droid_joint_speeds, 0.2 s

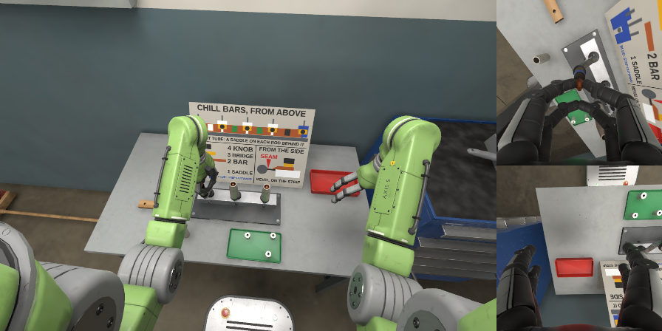R joints 15 -31 92 54 114 155 9, 439 -291 1042, 0 0 -100, 0 100 0, 126, tips 18 -74 147, 18 74 147, -18 74 147, -18 -74 147. L joints -2 -24 78 56 125 142 -82, 468 183 982, -1 0 -100, 88 -48 0, 7, tips 18 11 144, 18 -12 144, -18 -5 142, -18 5 142. Torso joints 803. Base. Head 5 55. Camera 105 6 1639, 57 5 -82, 9 -100 0

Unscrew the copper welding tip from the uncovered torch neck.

[0.00, 0.00, 0.00, 0.00, 0.00, 0.00, 0.00, 0.00, 0.000, 0.000, 0.000, 0.000, 0.000, 0.000, 0.000, 0.000, 0.000, 0.000, 0.000, 0.000, -0.01, 0.10, -0.15, 0.10, -0.08, 0.11, 0.66, 1.00, 0.000, 0.000, 0.000, 0.000, 0.000, 0.000, 0.000, 0.000, 0.000, 0.000, 0.000, 0.000, 0.000, 0.000, 0.000, 0.00, 0.00, 0.00]
